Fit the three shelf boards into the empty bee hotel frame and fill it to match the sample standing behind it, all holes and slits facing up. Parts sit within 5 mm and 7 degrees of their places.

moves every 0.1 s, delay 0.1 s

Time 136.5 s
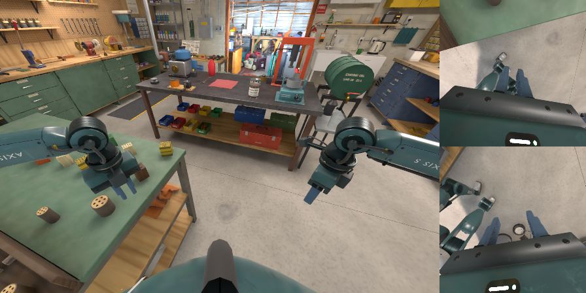C540 R569602315499600500572500570056e628547268 L432602314500600500571500570017e374537268 E500540

B556492538
B562491543
B565491545
B568491548
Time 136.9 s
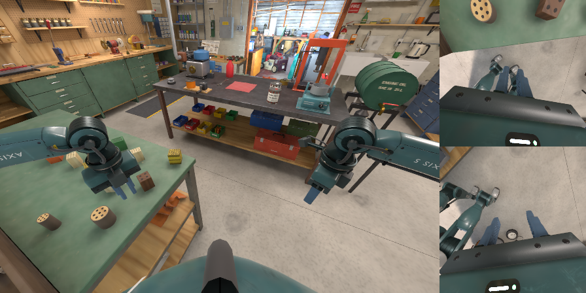C540 R569602315499600500572500570056e628547267 L432602314500600500571500570017e374537268 E500540

B570491549
B569491548
B567491546
B562491544
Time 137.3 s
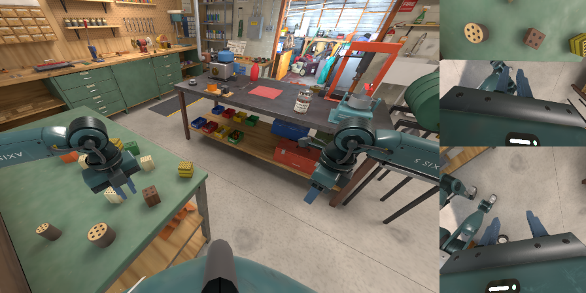C540 R569602315499600500572500570056e628547267 L432602314500600500571500570017e374537267 E500540

B558492541
B551493536
B544493530
B535494524
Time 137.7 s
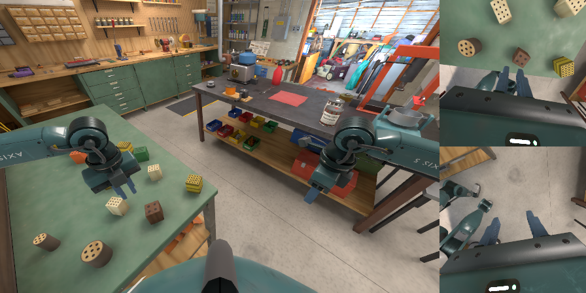C540 R569602315500600500572500570056e628547267 L432602314500600500571500570017e374537267 E500540

B525496517
B515498511
hold
hold
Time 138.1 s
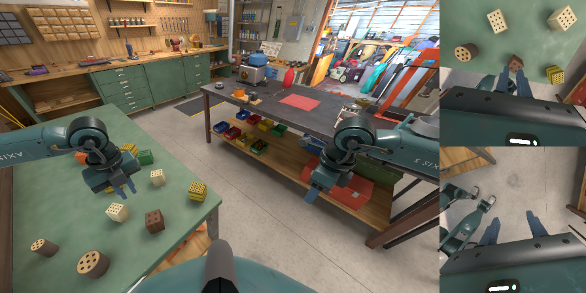C540 R569602315500600500572500570056e628547267 L432602314500600500571500570017e374537267 E500540

hold
hold
hold
R485502504500497500507 L491503508500493500540
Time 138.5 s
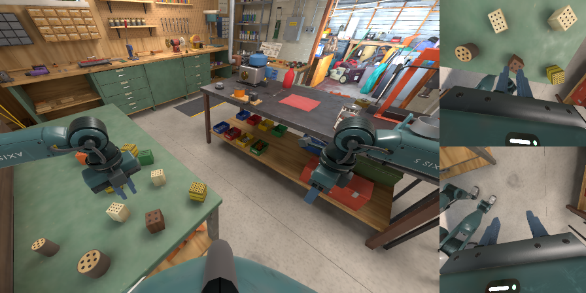C540 R569602315499600500572500570056e628547267 L432602314500600500571500570017e374537268 E500540

R469505509500495500500 L481506515500486500540
R455507513500492500500 L475508520500483500540
R450508515500491500500 L475508520500482500536
R448508515500491500500 L475508520500481500500
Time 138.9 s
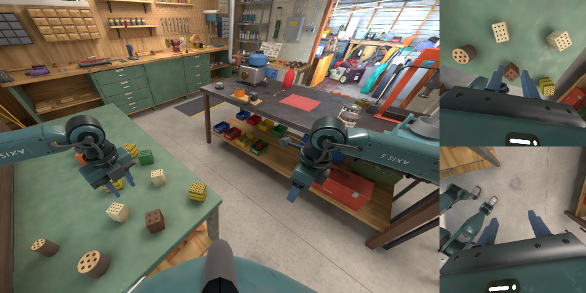C540 R553604319499600500564500577063e618551282 L423604321500600500554500584046e374538267 E500540

R447508515500491500500 L475508520500481500500
R446508515500491500500 L475508521500482500500
R447508515501491500500 L475508520500482500500
R448508515501491500500e456503528 L475507520501482500500
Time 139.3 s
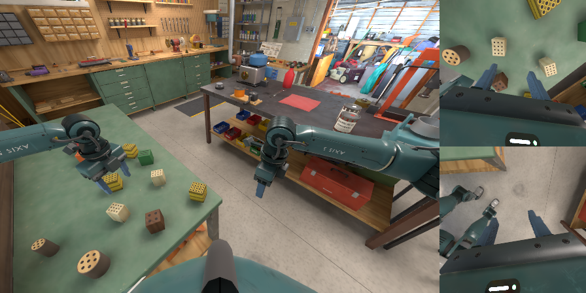C540 R530608325500600500553500585063e600555297 L412608330500600499529501596064e374539267 E500540

R447508515501490501500 L475507521501482500500
R447508515500490501500 L475508521500482500500
R447508515500491500500 L475508520500482500500
R447508516500491500500 L475508520500481500500
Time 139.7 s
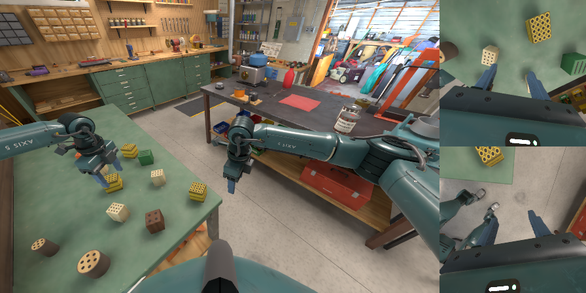C540 R508611332500600499541501591063e579556307 L401611338501600499503501600064e376541270 E500540

R448508515501491500500 L475508520500482500500
R448508515501491501500 L475508521501482501500e507500512
R450509515501491501500 L476507521501481501500
R459514512500492500500 L479506518500481500500
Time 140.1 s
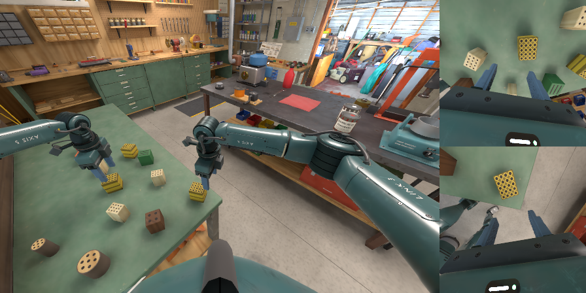C540 R486615338500600500529500596063e556556309 L391614347500600500476500597064e379541275 E500540

R470520509500494500500 L483508514500483500500
R483526505 L485512512500488500500
R493527503 L487517510500492500500
R499518501 L491523507
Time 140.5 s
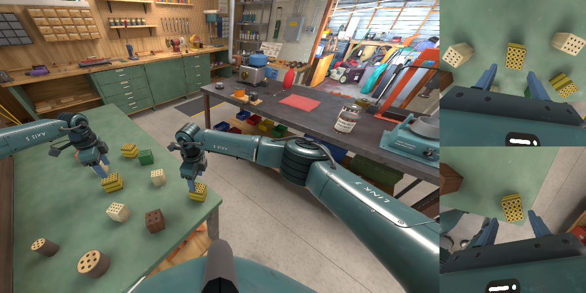C540 R478625340500600500524500597063e544560307 L384619352501600499458501591064e382544280 E500540

L496525504
L498517501
hold
L500500500
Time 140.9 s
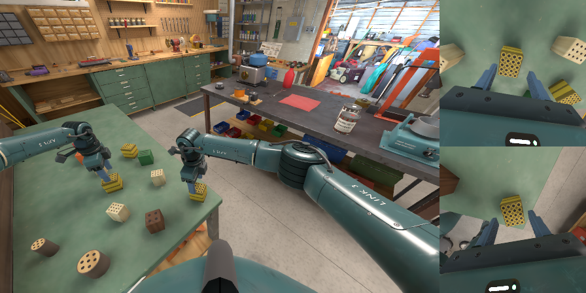C540 R478626340500600500524500597063e544561307 L383626353501600499457501590064e384548282 E500540

hold
R500502501 L500501500
R501512501 L499504496500499500500
R501521500500501500500 L498508493
R501521500 L498513494501499500500
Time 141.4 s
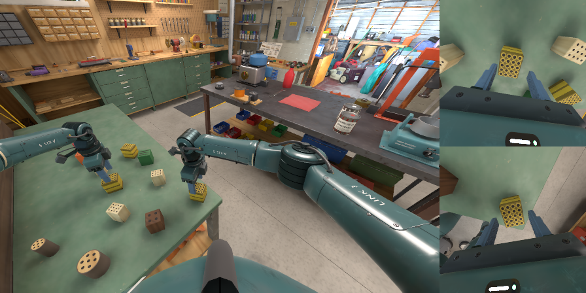C540 R478629340500600500524500597063e544563306 L382627352500600500456501590064e383548281 E500540

R500515500501501500460 L500517497
R500508500500500500460 L500516499
R500502500500500500460 L500511500
R500500500500500500460 L500506500
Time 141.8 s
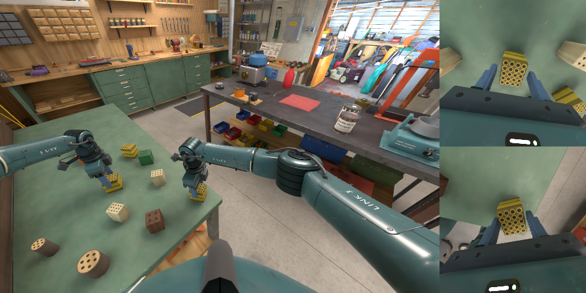C540 R478635340500600500525500597048e543565306 L382633350500600500456500590064e384551281 E500540

R500500500500500500490
R500500500500500500490
R500499500500500500490 L500500500500500500460
L500500500500500500460
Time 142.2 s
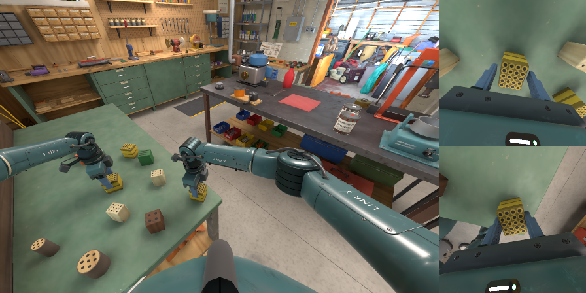C540 R478635340500600500525500597047e543565306 L382634350500600500456500590064e384551281 E500540

L500500500500500500460
R500500500 L500500500500500500460
L500500500500500500490
L500500500500500500490
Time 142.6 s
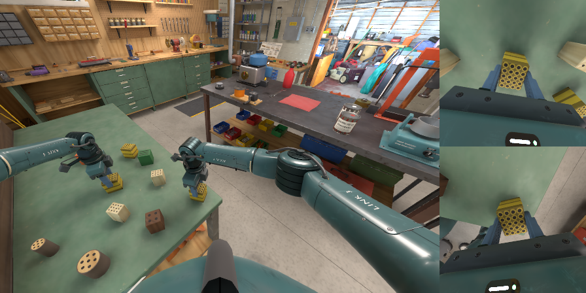C540 R478635340500600500525500597047e543565306 L382634350500600500456500590047e384551281 E500540

L500500500500500500490
hold
R500499500
R500492500
R500483500 L500498500
R500471500 L500491500
R500462500 L500482500
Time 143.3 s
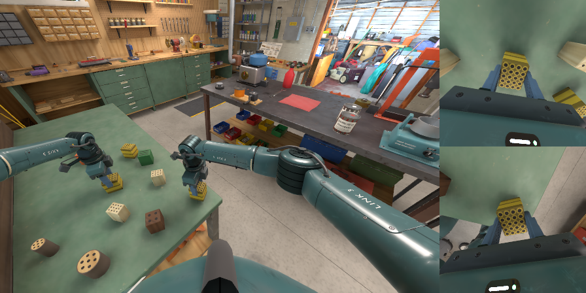C540 R478630340500600500525500597047e544562307 L382634350500600500456500590047e384550281 E500540

R501456500 L500470500
R504456498 L500462500
R514460495 L500455500
R527469492 L503455497499500501500
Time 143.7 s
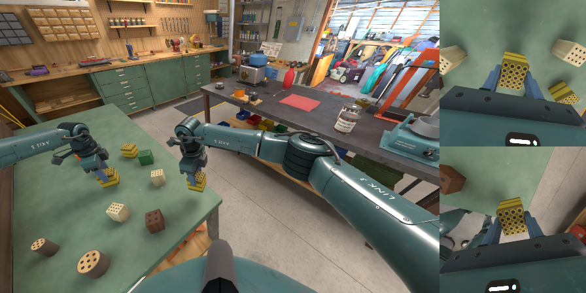C540 R479612340500600500525500597047e549553310 L382621351501600501456500590047e381544278 E500540

R541481489 L513460490
R550491486 L525468482
R553497485 L535481473e489488480
R553499485 L540491469
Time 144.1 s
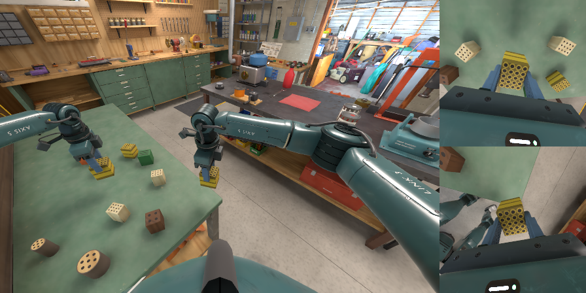C540 R497605335499600501525500597047e570551309 L389605346499600501456499590047e376539272 E500540

R553499485 L544497466
R554499485 L545497466
R553498485 L545496466
R553498485 L545497466
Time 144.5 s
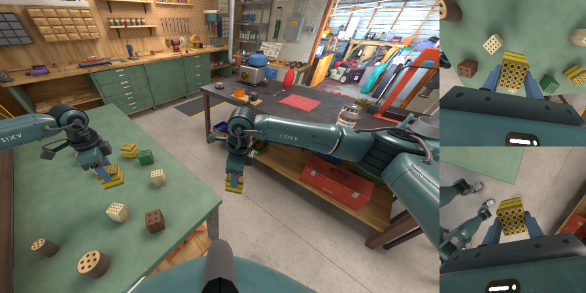C540 R519604329500600500525500597047e593551302 L408604332499600500456499590047e374538266 E500540

R553498485 L545497467
R554498485 L544497467
R553498485500500500500 L537498472
R553498485 L528499479e503496506
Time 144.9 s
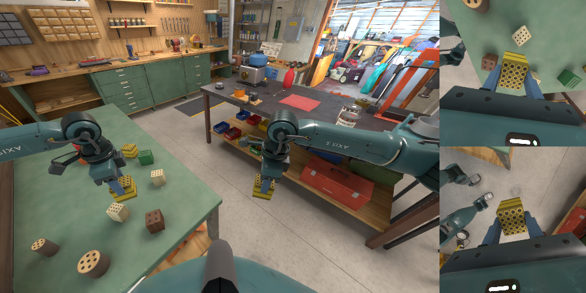C540 R541603323499600500525500597047e612550289 L426602318499600500456499590047e374538267 E500540

R553498485 L516499488
R552498485
R543498487
R532498491
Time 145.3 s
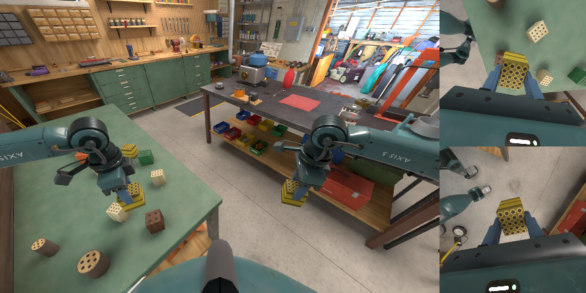C540 R563602317499600501525500597047e626547271 L432602314500600500456500590047e374537268 E500540

R517499495
R506500499
hold
hold
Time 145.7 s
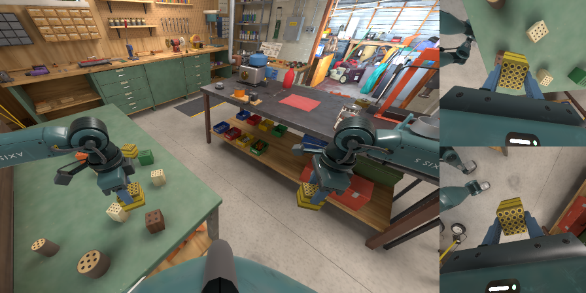C540 R570602315499600500525500597047e628547267 L432602314500600500456500590047e374537268 E500540

hold
B499501504
B497503511
B496505519
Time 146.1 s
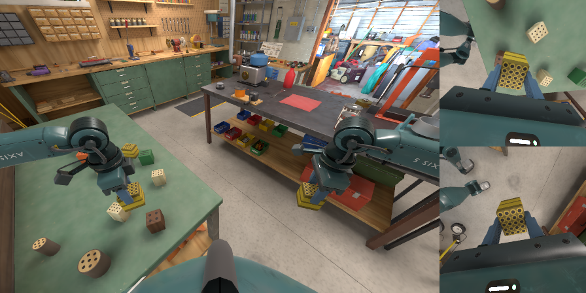C540 R569602315499600500525500597047e627547267 L432602314500600500456500590047e374537268 E500540

B494507527
B493509536
B491511544
B490513550
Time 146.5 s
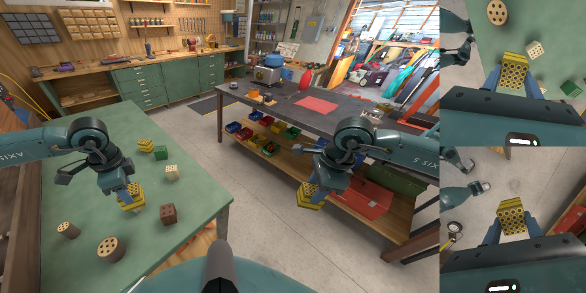C540 R569602315499600500525500597047e628547267 L432602314500600500456500590047e374537268 E500540

B488515556
B487516562
B486517568
B485518572
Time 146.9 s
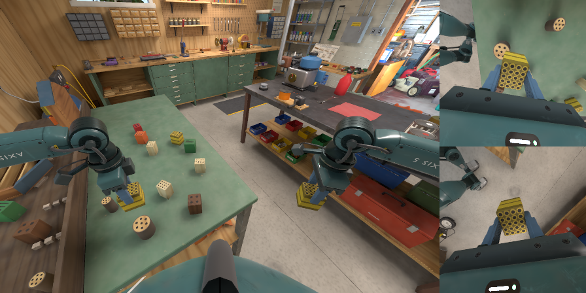C540 R569602315499600500525500597047e628547267 L432602314500600500456500590047e374537268 E500540

B484519577
B483520580
B482521584
B482521584
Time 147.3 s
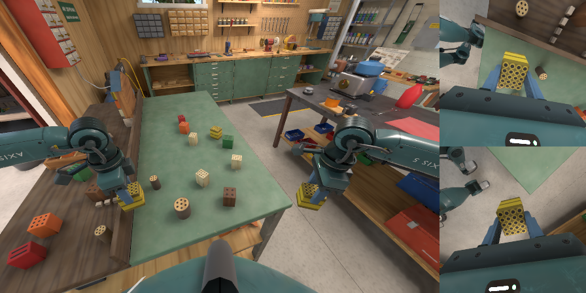C540 R569602315500600500525500597047e628547267 L432602314500600500456500590047e375537268 E500540

B482521586
B482521586
B482522586
B482521584
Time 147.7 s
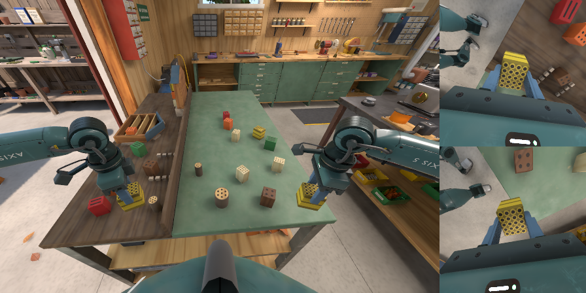C540 R569602315500600500525500597047e628547267 L432602314500600500456500590047e374537268 E500540

B482521583
B483519579
B484519576
B485518571
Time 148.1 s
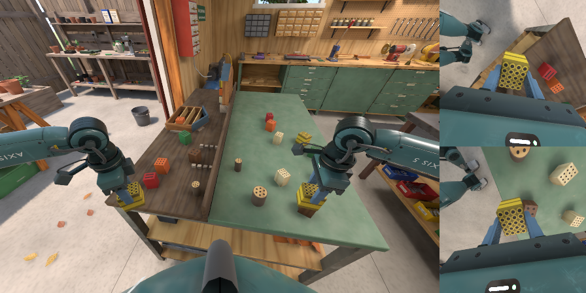C540 R569602315500600500525500597047e628547267 L432602314500600500456500590047e374537268 E500540

B486517566
B487515561
B489514554
B491512548
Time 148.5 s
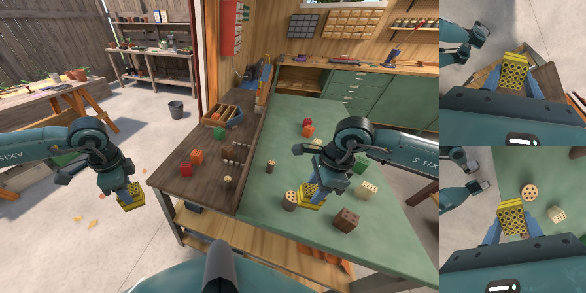C540 R569602315500600500525500597047e628547268 L432602314500600500456500590047e375537268 E500540

B492510541
B493508533
B495507525
B497505516
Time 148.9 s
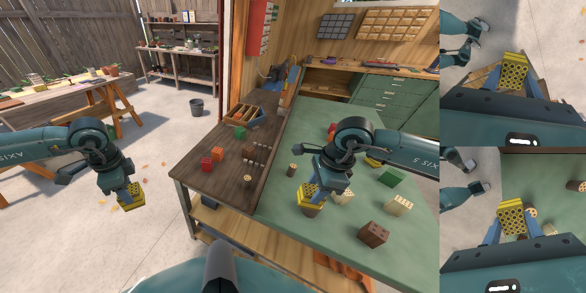C540 R569602315500600500525500597047e628547268 L432602314500600500456500590047e375537268 E500540

B499502508
B501501505
B505503510
B511507519
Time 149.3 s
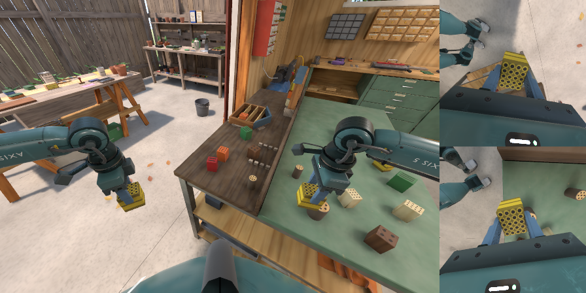C540 R569602315499600501525500597047e627547268 L432602314500600500456500590047e374537268 E500540

B517511529
B523514539
B527517547
B531520555
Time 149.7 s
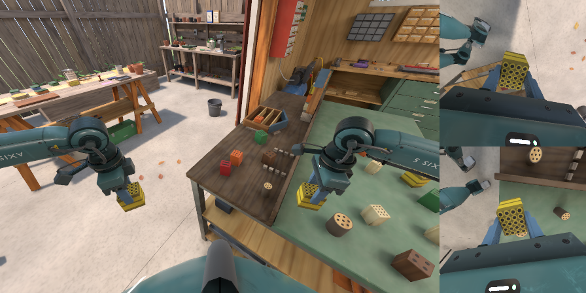C540 R569602315499600500525500597047e627547268 L432602314500600500456500590047e374537268 E500540

B535523562
B539526569
B541528574
B544530579
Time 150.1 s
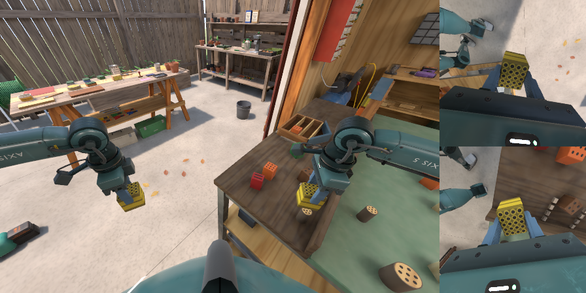C540 R569602315499600500525500597047e628547267 L432602314500600500456500590047e374537268 E500540

B545531582
B546532583
B547532583
B547532584
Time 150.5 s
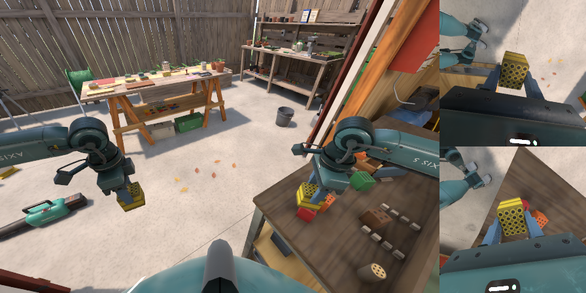C540 R569602315499600500525500597047e628547267 L432602314500600500456500590047e374537268 E500540

B546531583
B544530580
B542529576
B540527571
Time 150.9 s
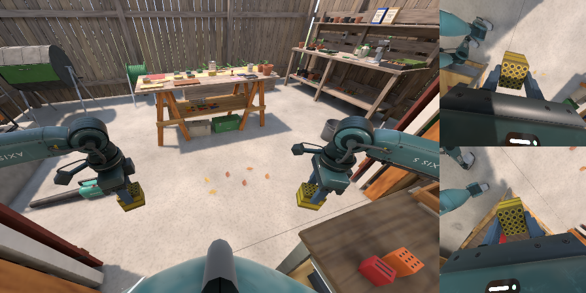C540 R569602315499600500525500597047e628547267 L432602314500600500456500590047e374537268 E500540

B537525565
B532521557
B528518551
B524515542
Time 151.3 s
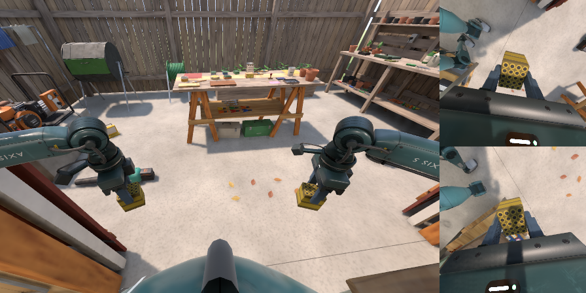C540 R570602315500600500525500597047e628547267 L432602314500600500456500590047e375537268 E500540

B519512533
B513508523
B508504513
hold
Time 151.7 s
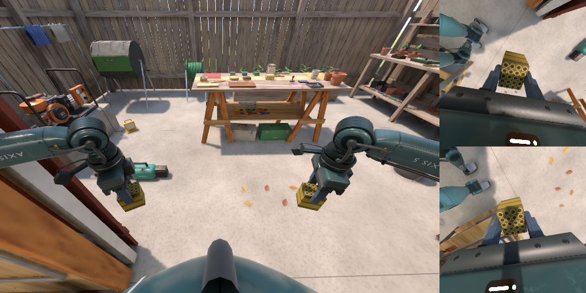C540 R570602315500600500525500597047e628547267 L432602314500600500456500590047e375537268 E500540

B504500496
B509500489
B516501483
B522501477
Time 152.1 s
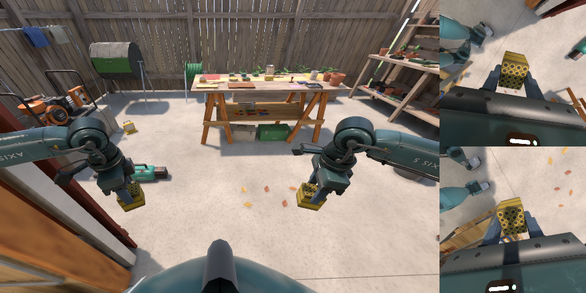C540 R569602315499600501525500597047e628547268 L432602314500600500456500590047e374537268 E500540

B527502472
B532501465
B537501460
B543501454
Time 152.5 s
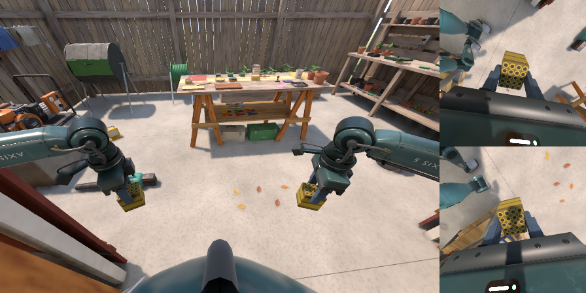C540 R570602315500600501525500597047e628547268 L432602314500600500456500590047e375537268 E500540

B547501449
B551501444
B555501439
B560500435
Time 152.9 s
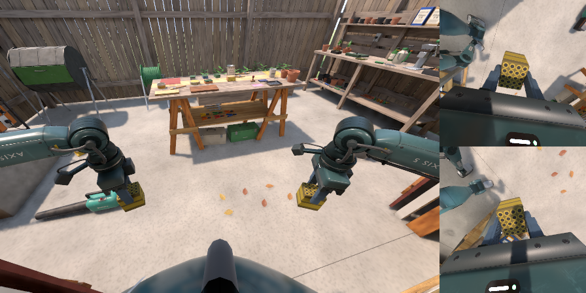C540 R569602315499600501525500597047e628547268 L432602314500600500456500590047e375537268 E500540

B563500432
B566500428
B568500426
B571499422
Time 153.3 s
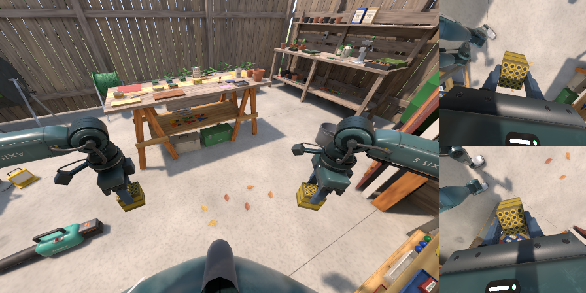C540 R570602315500600500525500597047e628547268 L432602314500600500456500590047e375537268 E500540

B573499420
B575499418
B577500417
B577500416
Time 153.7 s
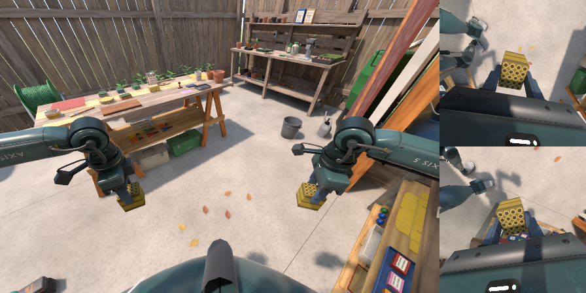C540 R570602315499600500525500597047e628547267 L432602314500600500456500590047e375537268 E500540

B578499415
B577499416
B576499417
B575499418
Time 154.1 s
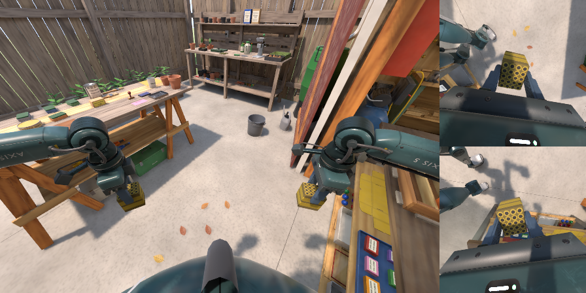C540 R569602315499600500525500597047e628547267 L432602314500600500456500590047e375537268 E500540

B573499420
B572500422
B569500425
B565500429
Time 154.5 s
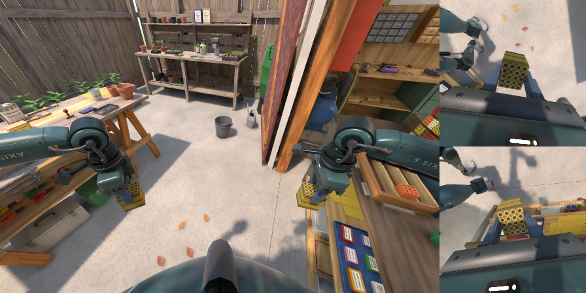C540 R569602315499600500525500597047e628547267 L432602314500600500456500590047e375537268 E500540

B562500432
B559500435
B556500438
B552501443
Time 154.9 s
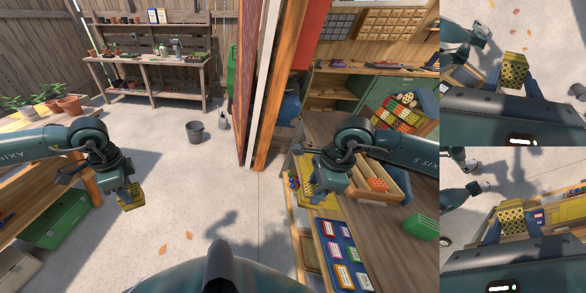C540 R569602315499600500525500597047e628547267 L432602314500600500456500590047e375537268 E500540

B548501448
B543501454
B538501459
B532501464
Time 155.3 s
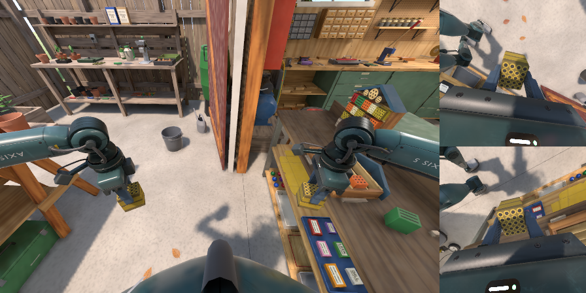C540 R569602315499600500525500597047e628547267 L432602314500600500456500590047e375537268 E500540

B527501471
B521501477
B516501483
B510501489
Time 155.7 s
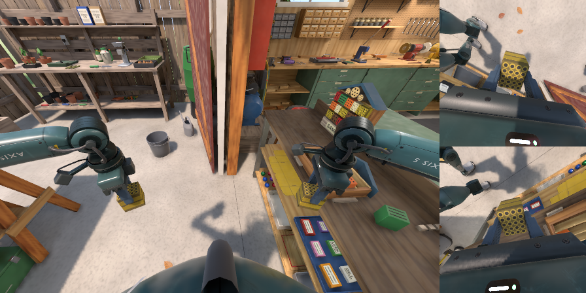C540 R569602315499600500525500597047e628547267 L432602314500600500456500590047e375537268 E500540

B505501495
hold
hold
hold
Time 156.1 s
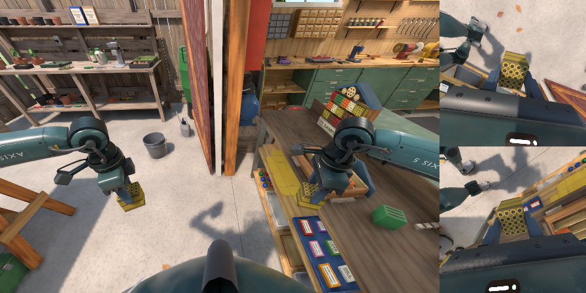C540 R569602315499600500525500597047e628547267 L432602314500600500456500590047e375537268 E500540

hold
hold
B504500495
B513501484
B524501471
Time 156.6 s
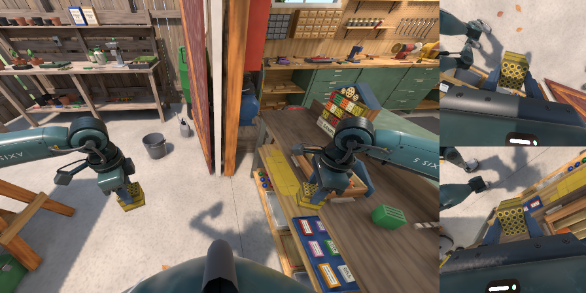C540 R569602316500600501525499597047e628547268 L432602315500600500456500590047e375537269 E500540

B534501459
B543500448
B550500439
B556499432
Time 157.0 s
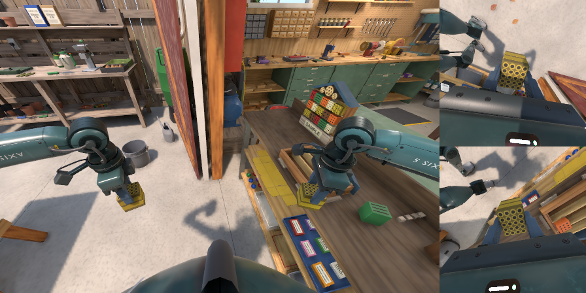C540 R569602315500600501525500597047e628547268 L432602314500600500456500590047e375537268 E500540

B560499426
B563499422
B565499419
B565499420
